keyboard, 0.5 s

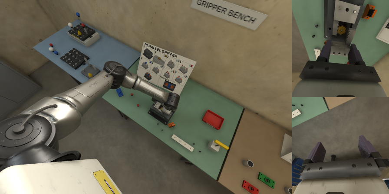R 469 532 -237, 0 100 0, 71 0 -71, 94. L 143 755 274, 2 100 9, 57 -9 82, 49. Base. Head 45 64. Camera 898, 0 90 44, 100 0 0

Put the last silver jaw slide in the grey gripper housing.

L> d1 f10 s1 x11
